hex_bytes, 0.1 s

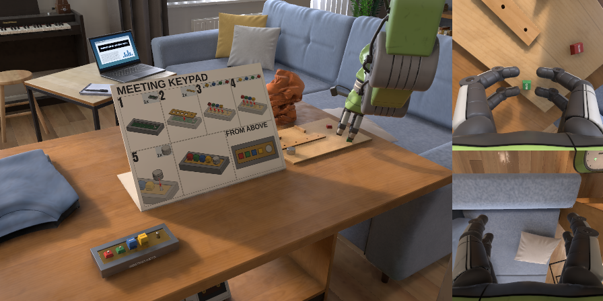R 938 367 1472, 0 100 0, -85 0 -53, 126, tips 18 -74 147, 18 74 147, -18 74 147, -18 -74 147. L 373 547 1181, -22 97 7, 31 0 95, 24, tips 18 20 131, 18 -20 131, -18 -20 131, -18 20 131. Base. Camera 574, 0 46 89, 100 -1 0

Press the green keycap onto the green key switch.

800800800800800800000800800800800800800800800800800800800800800800800800800CEB800800800800800800800800800800800800800800800
